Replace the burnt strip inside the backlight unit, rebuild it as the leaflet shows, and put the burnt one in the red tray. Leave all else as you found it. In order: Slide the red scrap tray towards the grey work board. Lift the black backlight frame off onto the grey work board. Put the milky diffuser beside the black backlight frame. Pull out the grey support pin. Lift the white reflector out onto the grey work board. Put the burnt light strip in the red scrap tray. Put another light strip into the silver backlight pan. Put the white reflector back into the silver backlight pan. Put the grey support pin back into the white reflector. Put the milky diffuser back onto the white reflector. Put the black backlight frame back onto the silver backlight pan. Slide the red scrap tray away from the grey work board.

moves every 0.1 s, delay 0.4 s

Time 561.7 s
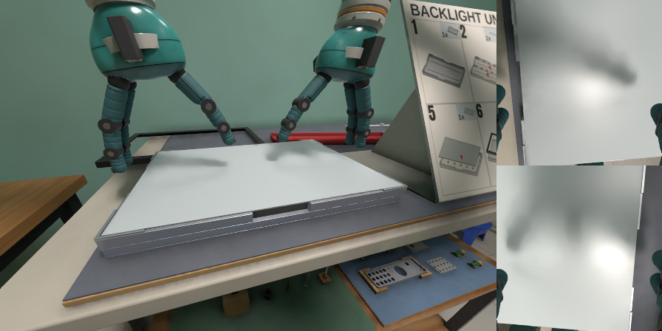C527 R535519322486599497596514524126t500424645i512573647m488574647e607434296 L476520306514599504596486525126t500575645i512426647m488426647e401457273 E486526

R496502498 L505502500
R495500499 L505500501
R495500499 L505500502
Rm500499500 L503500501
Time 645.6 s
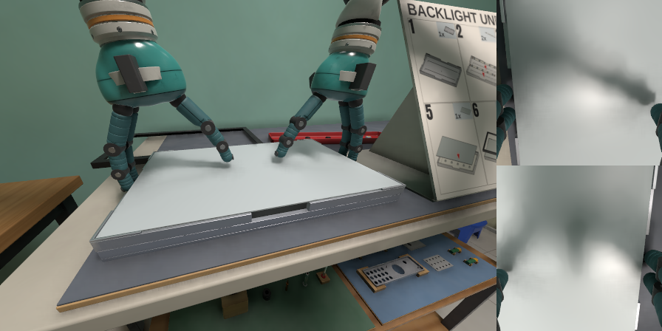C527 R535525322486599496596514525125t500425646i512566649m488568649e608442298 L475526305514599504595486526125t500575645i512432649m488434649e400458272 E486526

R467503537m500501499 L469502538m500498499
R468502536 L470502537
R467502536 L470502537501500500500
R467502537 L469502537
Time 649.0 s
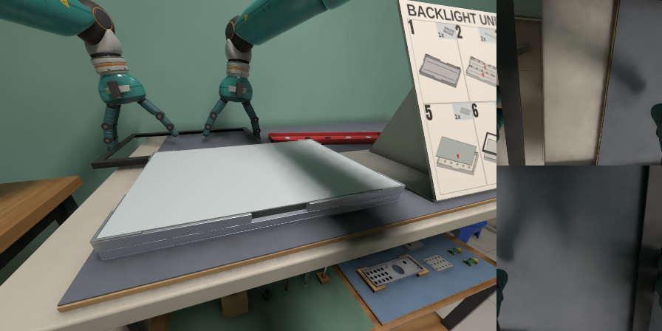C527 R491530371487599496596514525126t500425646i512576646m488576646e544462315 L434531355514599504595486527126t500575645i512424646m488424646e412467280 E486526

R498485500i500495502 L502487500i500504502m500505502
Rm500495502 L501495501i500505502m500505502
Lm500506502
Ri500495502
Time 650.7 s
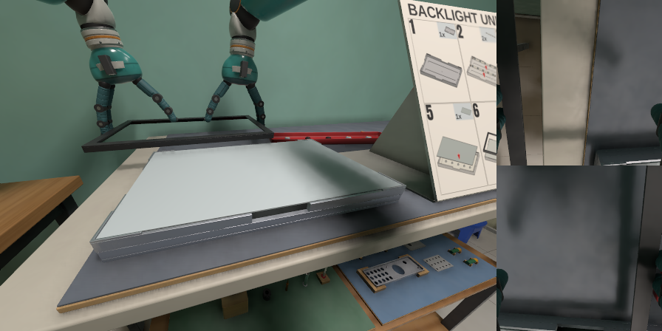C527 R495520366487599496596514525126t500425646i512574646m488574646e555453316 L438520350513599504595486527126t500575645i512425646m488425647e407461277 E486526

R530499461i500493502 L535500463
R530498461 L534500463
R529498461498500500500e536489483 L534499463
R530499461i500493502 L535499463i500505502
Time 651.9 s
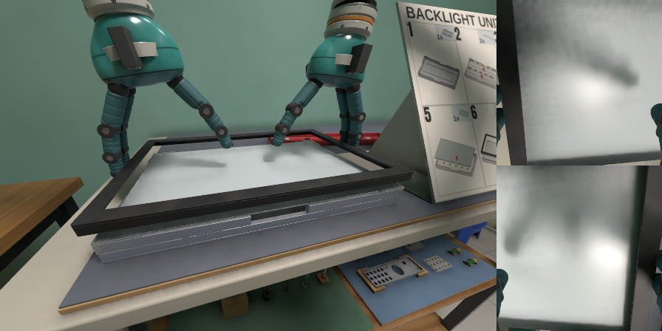C527 R533521322487599495596513525126t500425646i512574646m488574647e606440299 L476522306514599503596486526126t500575645i512425646m488425646e400457272 E486526

Lm500509503
hold
Li500508503
hold
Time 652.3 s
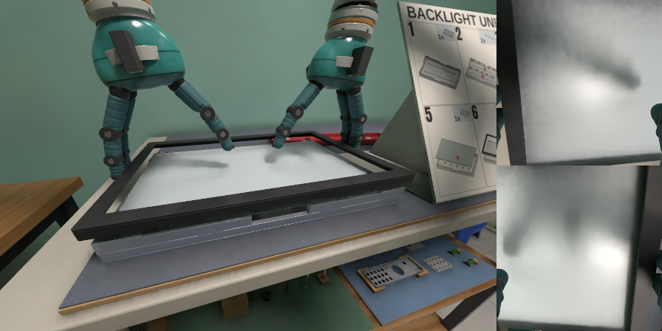C527 R533522321488599495596513525126t500425646i512574646m488574647e606440299 L476522306514599502596486526126t500575645i512425646m488425646e401458272 E486526

R498500499i500492503 L503500500
R497502496502500501500 L502503498502500500500
R496503494503500501500 L501506497503500499500m500509503
R497503496502500500500 L501506498
R498502499501500500500m500493503 L503504500502500499500i500508502
R500501500 L505502502
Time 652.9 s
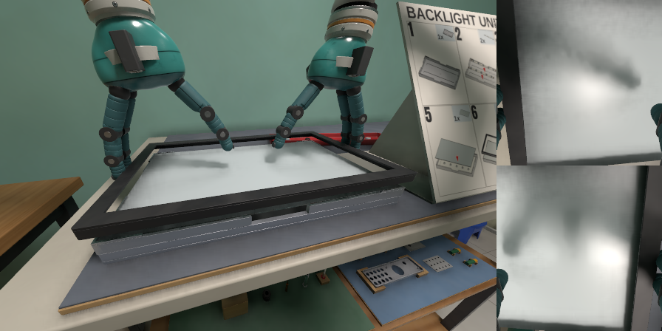C527 R533522321488599495596513525126t500425646i512574646m488574646e606440299 L476523306514599502596486526126t500575645i512426647m488426647e401458272 E486526

R501501500m500492503 L506500502
R500502500500500502500i500491503 L505500502500500500500
R498503501 L504500503
R497502503 L502500504500500500500
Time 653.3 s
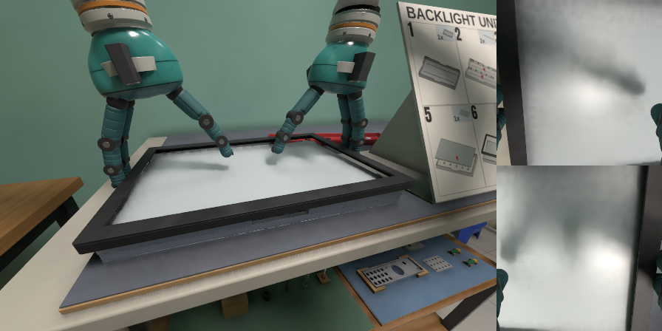C527 R533523320488599498596512525126t500425646i512574646m488574646e606441299 L476525305515599505596485525126t500575645i512426647m488426647e400459272 E486526

R496501504499500501500 L501499505m500509503
R496501502498500501500m500493502 L501500504499500499500
R496502500497500500500 L502502503498500499500
R497503499 L502503501i500507503e502499502
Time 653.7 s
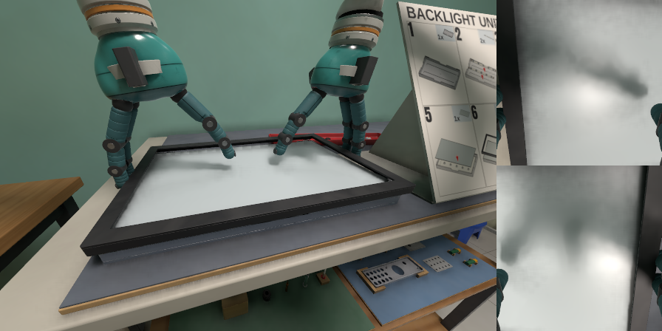C527 R534524321487599498596513525126t500425646i512574647m488574647e607441299 L476525305514599505596485525126t500575645i512426646m488426646e401459273 E486526

R497504498e498499501 L502504500
R497503498 L503503500
R497501499 L503502500
R497501499
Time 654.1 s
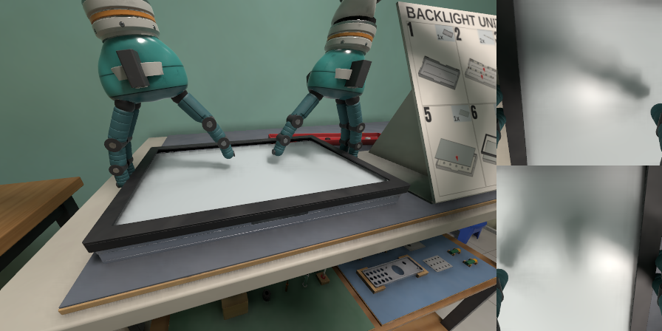C527 R533525322487599495596513524126t500425646i512574646m488574647e606442300 L476526306514599503596486526126t500575645i512426646m488426646e401460273 E486526

hold
R497499499 L502500501
R498498499 L502498501
R498497499 L503497501
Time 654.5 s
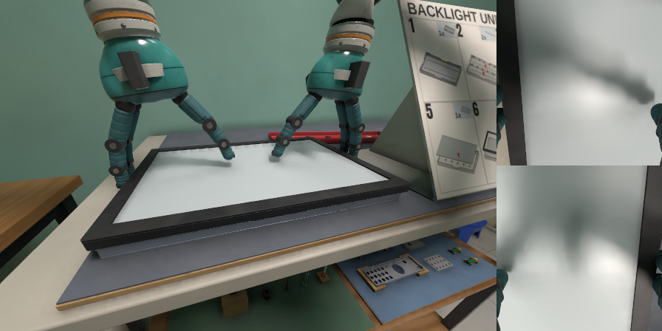C527 R533526322488599495596513524126t500425646i512574646m488574646e605441300 L476526306513599503596486526126t500575645i512426647m488426646e401459273 E486526

R497497499i500492503 L503497501
R497497499
hold
Rm500493503 L503498501500500499500
hold
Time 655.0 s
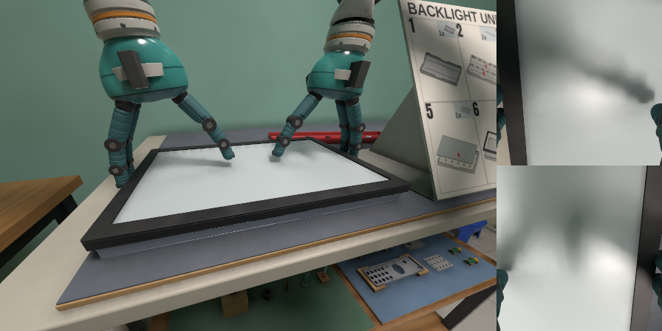C527 R533525321488599495596513524126t500425646i512574647m488574646e605441300 L476526306513599502596487526126t500575645i512426647m488426646e401458273 E486526

hold
Lm500509503
Re495490500
Re491484500 Li500508503
Re491485500
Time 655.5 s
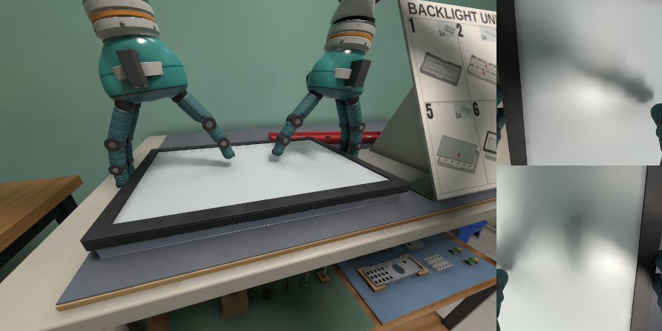C527 R533525321487599494596514524126t500425646i512574647m488574647e606441300 L476526306514599502596486526126t500575645i512426647m488426646e401458273 E486526

Re490485500
hold
Re495493500
hold
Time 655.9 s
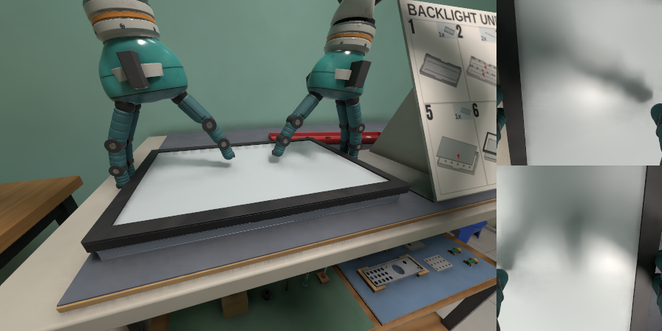C527 R533525321487599494596514524126t500425646i512574647m488574647e604438300 L476526306514599502596486526126t500575645i512426647m488426646e401459273 E486526

hold
hold
R498499499 L503499500
R498500499m500493502 L504500501
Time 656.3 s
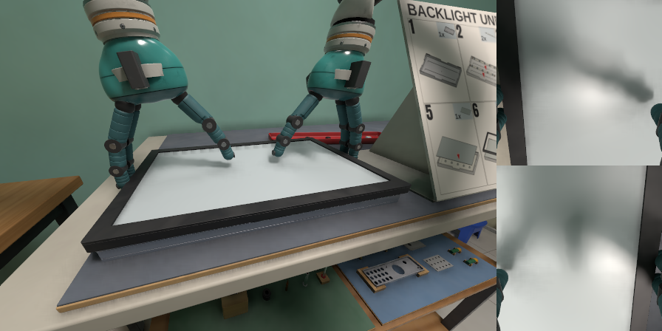C527 R533525321487599495596514524126t500425646i512574647m488574647e602433299 L476526306514599502596486526126t500575645i512426647m488426646e401459273 E486526

R503500500 L508501502
R508500502m500493502 L513500503
R511500503 L517499504i500509503
R511500503i500494502 L517500504m500511504
R506500501m500495501 L512500503
L506499502i500510503
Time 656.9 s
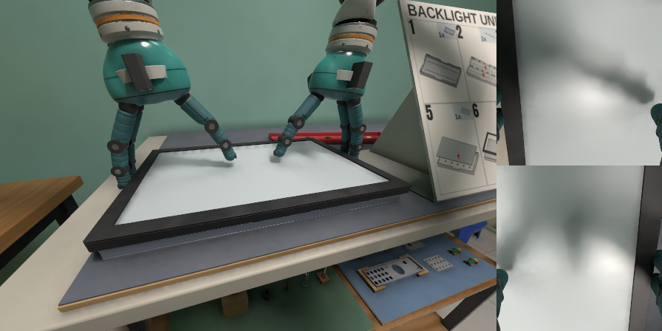C527 R534526322487599495596514524126t500425646i512572647m488572647e602433299 L477527307514599502596486526126t500575645i512425646m488425646e402459274 E486526

Ri500495502 Lm500512504
Rm500496502
R499499500 L503499501i500510503m500512504
R504499501i500495502m500496502 L497499500
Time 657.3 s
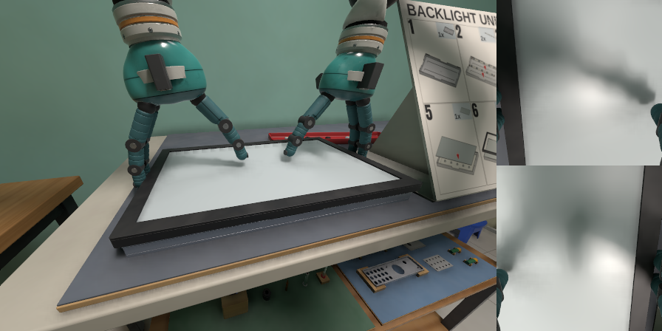C527 R538526323488599495596513524126t500425646i512573647m488572647e605434297 L481527307513599502596487526126t500575645i512425646m488425646e406459276 E486526

R508496502 L491496498
R506483503500501500500i500497501m500498501 L490482497
R502470506500504499500t500504500i500498499m500498499 L493467496i500502501m500504502
R500477515500514497500t500512500i500493498m500492499e494489499 L496465490i500494499m500496499
R500492526500525495500i500493498e484491508 L499473485i500492498m500491497e495482494
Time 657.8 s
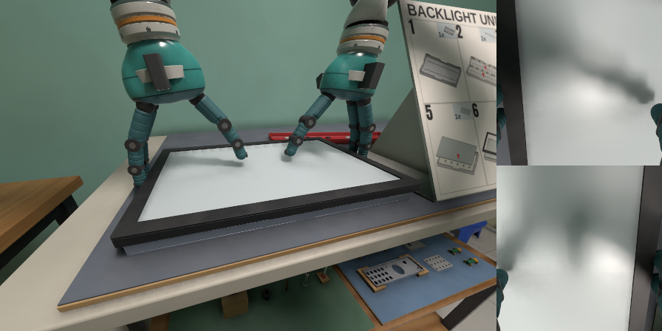C527 R539526323487599495596514524126t500425646i512572648m488572647e606434297 L480526307514599502596486526126t500575645i512428647m488428647e405459276 E486526

R499499532500530494500t500510499i500492498m500491498e479494512 L500477483501501500500m500491497e496482493
R500500532501530494500t500508499i500491499m500491499 L501478484
R504501530501530494500t500507500i500489500m500490500 L501481485i500498499
R507501529500530495500t500507500i500495500m500495500 L500484487m500499499
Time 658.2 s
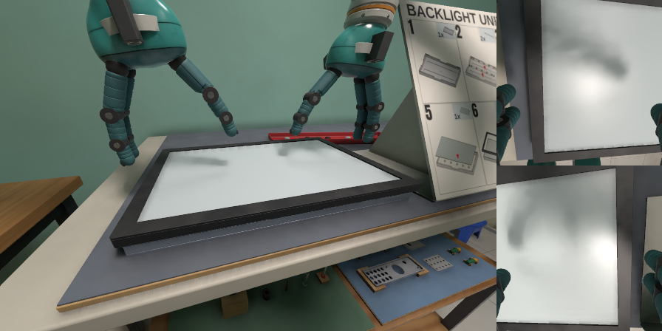C527 R541517325488599496597513519124t500427646i512567649m488568648e607431294 L478517306515599503595485526123t500575645i512434649m488436650e401453273 E486526

R510501528500530497500t500507500i500495500m500495500 L500489491500500501500
R514502526500530498500t500504500i500499500m500500499 L500493495
R518502526501531498500t500505501i500491500m500492500e494500503 L501496497
R519502525501531499500t500499500i500498500m500497500e497505504
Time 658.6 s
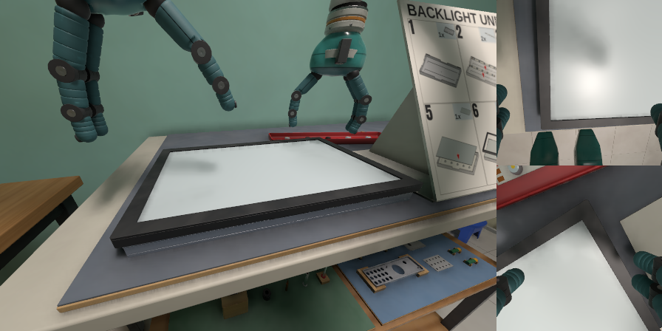C527 R541517340496600499595503469096t500442645i512555647m488555647e599430300 L478506298515599504596485525126t500575645i512427647m488427647e399447270 E486526

R520502524501530500500t500502500m500498500e502512505
R522503524500530500500t500511500i500493500m500492500e501510504
R521502524500530500500t500502500i500501500m500501500
R519504523501529499500
